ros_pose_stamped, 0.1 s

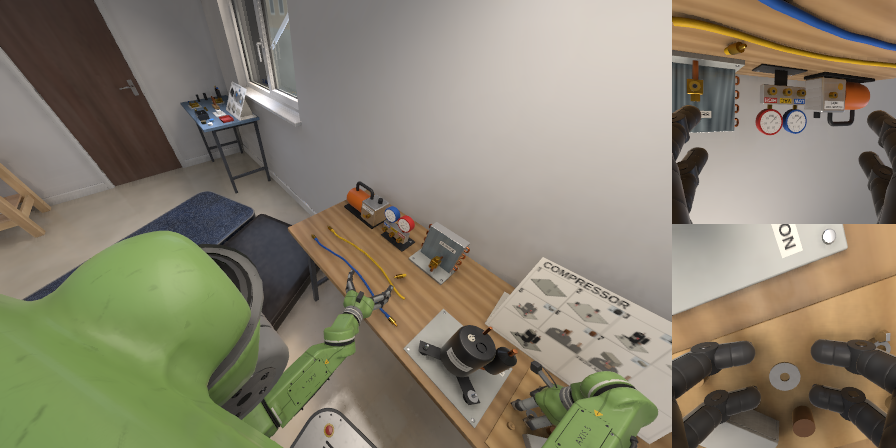R 505 -318 20, 4 7 -100, 84 -55 0, 36, tips 18 -26 131, 18 26 130, -18 26 131, -18 -25 130. L 503 214 123, 93 17 -31, -18 98 -1, 126, tips 18 71 147, 18 -71 147, -18 -71 147, -18 71 146. Base. Camera 97 50 822, 57 44 -69, 61 -79 0
right_pose: {position: {x: 0.5049, y: -0.3183, z: 0.0201}, orientation: {x: -0.879, y: -0.475, z: -0.036, w: 0.020}}
right_gripper: {position: 0.0362}
right_thumb: {thumb_x: 0.0184, thumb_y: -0.0263, thumb_z: 0.1307}
right_index: {index_x: 0.0184, index_y: 0.0258, index_z: 0.1303}
right_middle: {middle_x: -0.0184, middle_y: 0.0257, middle_z: 0.1305}
right_ring: {ring_x: -0.0184, ring_y: -0.0254, ring_z: 0.1300}
left_pose: {position: {x: 0.5030, y: 0.2145, z: 0.1230}, orientation: {x: -0.077, y: 0.806, z: 0.050, w: 0.585}}
left_gripper: {position: 0.1255}
left_thumb: {thumb_x: 0.0180, thumb_y: 0.0708, thumb_z: 0.1468}
left_index: {index_x: 0.0184, index_y: -0.0707, index_z: 0.1468}
left_middle: {middle_x: -0.0184, middle_y: -0.0706, middle_z: 0.1470}
left_ring: {ring_x: -0.0184, ring_y: 0.0708, ring_z: 0.1464}
base: {forward: 0.0000, left: 0.0000, turn_left: 0.000}

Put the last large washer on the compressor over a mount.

right_pose: {position: {x: 0.5044, y: -0.3184, z: 0.0053}, orientation: {x: -0.878, y: -0.476, z: -0.036, w: 0.020}}
right_gripper: {position: 0.0360}
right_thumb: {thumb_x: 0.0184, thumb_y: -0.0262, thumb_z: 0.1314}
right_index: {index_x: 0.0184, index_y: 0.0259, index_z: 0.1302}
right_middle: {middle_x: -0.0184, middle_y: 0.0253, middle_z: 0.1300}
right_ring: {ring_x: -0.0184, ring_y: -0.0247, ring_z: 0.1300}
left_pose: {position: {x: 0.5031, y: 0.2146, z: 0.1229}, orientation: {x: -0.077, y: 0.806, z: 0.050, w: 0.584}}
left_gripper: {position: 0.1254}
left_thumb: {thumb_x: 0.0180, thumb_y: 0.0708, thumb_z: 0.1469}
left_index: {index_x: 0.0184, index_y: -0.0707, index_z: 0.1469}
left_ring: {ring_x: -0.0184, ring_y: 0.0709, ring_z: 0.1464}
base: {forward: 0.0000, left: 0.0001, turn_left: 0.000}
